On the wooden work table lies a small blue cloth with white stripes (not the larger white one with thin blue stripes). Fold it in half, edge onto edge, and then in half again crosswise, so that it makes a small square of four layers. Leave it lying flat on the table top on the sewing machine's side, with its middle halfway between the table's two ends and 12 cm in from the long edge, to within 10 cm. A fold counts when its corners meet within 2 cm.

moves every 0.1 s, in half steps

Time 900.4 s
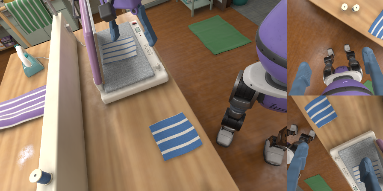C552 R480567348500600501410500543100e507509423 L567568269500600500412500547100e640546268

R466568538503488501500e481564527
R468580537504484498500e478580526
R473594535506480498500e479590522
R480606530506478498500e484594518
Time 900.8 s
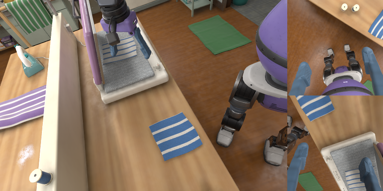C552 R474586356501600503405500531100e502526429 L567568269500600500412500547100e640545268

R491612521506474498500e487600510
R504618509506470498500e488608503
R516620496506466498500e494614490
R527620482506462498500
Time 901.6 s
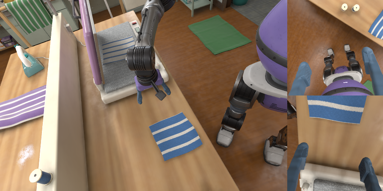C552 R486635347501600509403503475100e502573421 L567568269500600500412500547100e640545268

R555564429496468502500e519584447
R549546425494478502500e521570446
R538532426492488501500e521556446
R527522430491496499500e518546449
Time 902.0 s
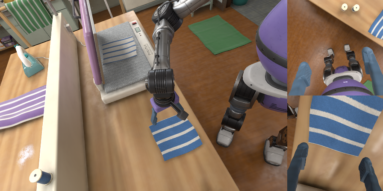C552 R496645330499600505408501461100e506590408 L567568269500600500412500547100e640545268

R520512440491504499500e516536454
R515506448493508499500e514526462
R510502461494508500500e510516472
R505500476e506510484
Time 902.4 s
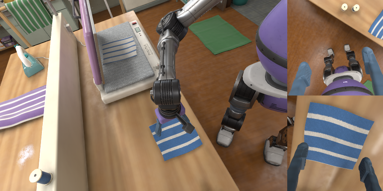C552 R499646320500600501406500465100e509596400 L567568269500600500412500547100e640545268

R502500490497502499500
hold
hold
R500504500500500500460
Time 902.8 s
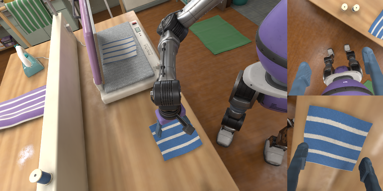C552 R499646319500600500406500466100e510596399 L567568269500600500412500547100e640545268

R500532500500500500460
R500558500500500500460
R500560500500500500470
R500550500
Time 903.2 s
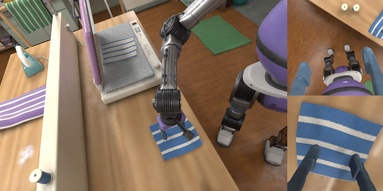C552 R499657319501600500406501466059e512599398 L566568269500600500412500547100e640545268

R500536500
R500526500
R500514500
R501506502
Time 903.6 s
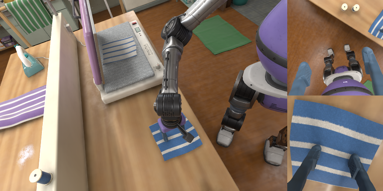C552 R499661319500600500406500466056e513600398 L567568269500600500412500547100e640545268

hold
hold
R519506505500502500500
R541506509500504500500
R551506513502504499500
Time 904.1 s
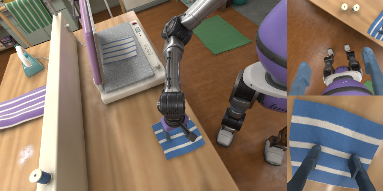C552 R503661320500600499406499467056e514601400 L567568269500600500412500547100e640546268

R551506513502504499500
R550506511502504499500
R548502512501504502500
R536482509495504513500
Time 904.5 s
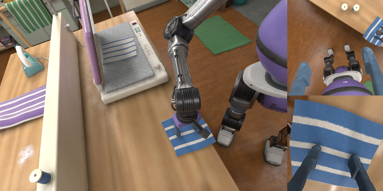C552 R513661323499600500405499470056e516603403 L567568269500600500412500547100e640546268

R520462507492502527500
R520462507490500534500
R530478509489500537500
R540490512489500537500
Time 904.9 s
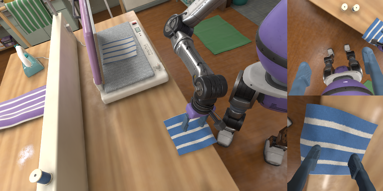C552 R518654324475596492408474472056e517603407 L567568269500600500412500547100e640545268

R545492514490500534500
R542494513489500535500
R537496511489500537500
R530502509489500537500
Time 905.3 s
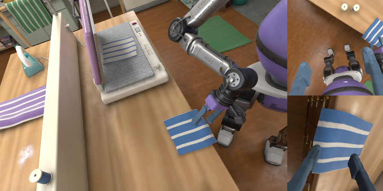C552 R528653327450585485419447475056e522607408 L567568269500600500412500547100e640545268

R525508507489500535500
R520518507490500534500
R518526506489500537500
R512528504489500537500
